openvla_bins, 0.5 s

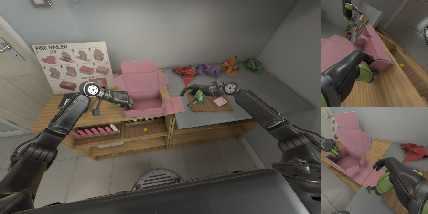R 143 -43 607, -63 62 46, -37 -76 53, 63, tips 15 8 124, 24 86 125, 6 86 125, -10 40 66, -21 39 60. L -204 0 643, -4 39 92, -99 12 -9, 4, tips 16 -37 123, 23 -55 124, 7 -56 123, -10 -43 56, -22 -42 51. Base. Head -8 52. Camera 542, 0 -62 -79

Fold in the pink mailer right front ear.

157 155 132 113 134 173 206 128 125 128 128 131 128 128 131 128 128 128 128 128 128 128 128 128 128 128 128 128 0 128 128 128 128 128 128 128 128 128 128 128 128 128 128 128 128 128 128 128 128
